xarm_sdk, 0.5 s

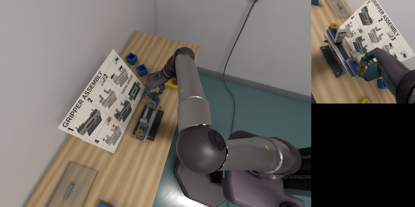R 534 -154 157, 0 0 -100, 87 49 0, 21, tips 15 27 124, 23 63 125, 6 64 125, -10 42 56, -22 42 51. Camera 418 182 764, 14 -43 -89, -95 -32 0
arm.set_servo_cartesian([534.2, -154.1, 157.4, 179.9, 0.0, 119.1])
arm.set_gripper_position(189)
arm.move_thumb(15.4, 27.0, 124.5)
arm.move_index(23.4, 62.8, 125.0)
arm.move_middle(6.3, 64.0, 125.4)
arm.move_ring(-10.4, 42.1, 56.2)
arm.move_little(-21.8, 42.2, 50.8)

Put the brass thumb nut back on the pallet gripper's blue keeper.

arm.set_servo_cartesian([534.0, -154.0, 149.1, 179.9, 0.0, 119.1])
arm.set_gripper_position(56)
arm.move_thumb(15.9, 40.6, 121.0)
arm.move_index(22.5, 56.3, 123.2)
arm.move_middle(5.9, 57.4, 122.2)
arm.move_ring(-10.4, 43.1, 55.3)
arm.move_little(-20.9, 41.5, 51.2)
